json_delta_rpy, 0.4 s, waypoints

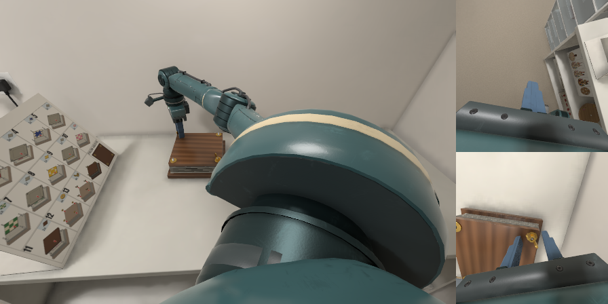R 516 -581 82, 1 0 -100, 75 -66 1, 40. L 428 251 203, 37 -1 -93, -1 -100 0, 0. Base. Head -64 40. Camera 66 -77 524, 33 -69 -64, -90 -43 0

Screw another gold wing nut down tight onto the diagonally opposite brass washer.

{"right": {"grip": 0.30}}
